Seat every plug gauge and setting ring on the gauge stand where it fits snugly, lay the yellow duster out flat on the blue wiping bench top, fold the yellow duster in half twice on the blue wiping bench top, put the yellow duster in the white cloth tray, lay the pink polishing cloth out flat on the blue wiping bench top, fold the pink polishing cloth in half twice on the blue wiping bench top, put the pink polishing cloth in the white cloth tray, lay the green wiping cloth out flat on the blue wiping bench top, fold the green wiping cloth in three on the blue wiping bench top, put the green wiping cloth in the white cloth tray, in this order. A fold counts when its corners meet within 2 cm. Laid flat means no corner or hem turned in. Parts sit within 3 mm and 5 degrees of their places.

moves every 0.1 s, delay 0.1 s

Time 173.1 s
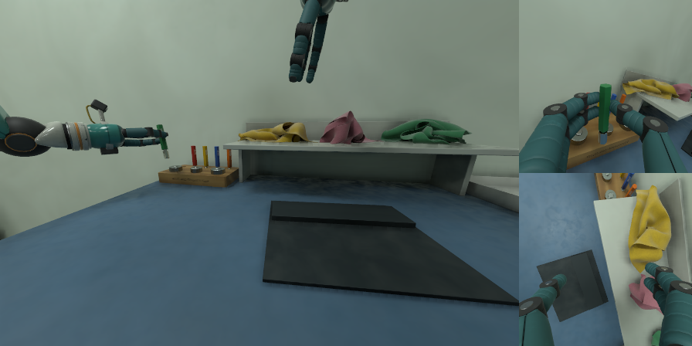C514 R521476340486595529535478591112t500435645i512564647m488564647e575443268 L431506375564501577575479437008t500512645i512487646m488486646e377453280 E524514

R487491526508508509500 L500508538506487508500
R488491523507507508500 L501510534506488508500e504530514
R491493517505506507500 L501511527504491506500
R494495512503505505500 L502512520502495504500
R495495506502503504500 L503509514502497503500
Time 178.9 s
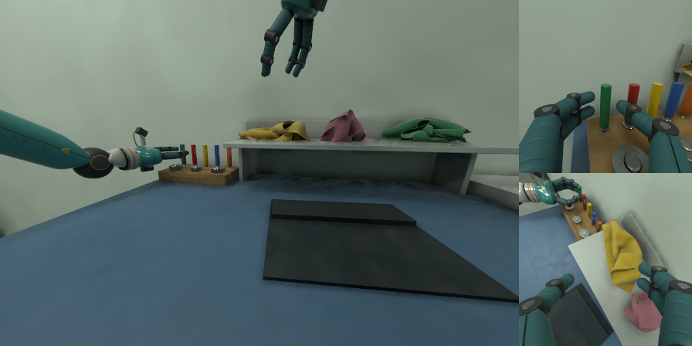C514 R515469356476586545565480573087t500447646i512552647m488551647e568441270 L430520399545501590590501455030t500524645i512477646m488477647e377475290 E524514

R518500493495517505500t500505500i500489500m500488500 L491493481499501500500
R519502492495517505500t500508500i500489500m500488500 L495493485499502501500
R520502492496517506500t500509500i500488500m500489500 L499493488498502501500
R522502491496518506500t500509500i500495500m500495500 L501493490498502501500
R522502491496518505500t500508500i500494500m500496500 L502492491498502501500
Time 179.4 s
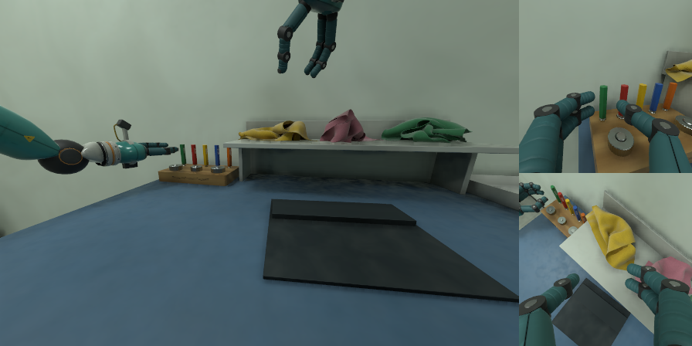C514 R524469352481588544585492552063t500455646i512536647m488534647e575440267 L427516390546503589589501454030t500524645i512477646m488477647e375466287 E524514

R522502492496517505500t500501500i500498500 L501492492498502501500
R522502493496517506500t500503499i500494499m500495499 L501491492497503501500
R522503493496518506500t500503500i500498500m500499500 L501491492497503502500
R521503493496518505500t500505500i500499500 L501492492498502502500
R521502492496518505500t500505500 L501493491498502501500
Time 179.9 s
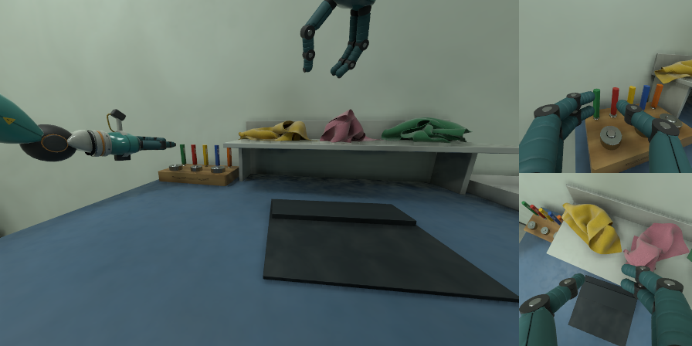C514 R536470348486589544598504522050t500463645i512530647m488529646e585440264 L428512386550508586587501450030t500524645i512477646m488477647e376457284 E524514

R520501492496517506500t500501500i500499500m500499500 L502493491498503501500
R520501492496517506500t500505499i500495499m500496499 L501493492498503502500
R520502492496518505500t500502500i500500499m500501500 L501492492497502502500
R520503493496518505500i500501500 L501492491497502501500
R520503493496517506500 L500492492498502501500
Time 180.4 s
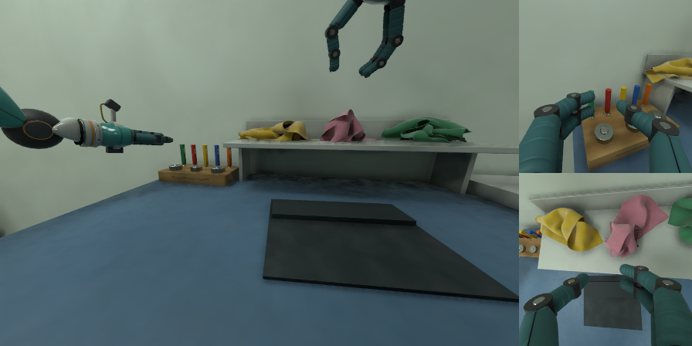C514 R548471343492591540598515485043t500469645i512528646m488529646e592439259 L428507381553514583584501446030t500524645i512477646m488477647e377447281 E524514

R521503493496517506500m500501500 L501492492498503501500
R522502493496518505500i500501500 L501491492498503501500
R521502492496518505500 L502492492498502501500
R520502492496518505500 L502493492498502502500
R520503493497518505500 L503493493497503502500
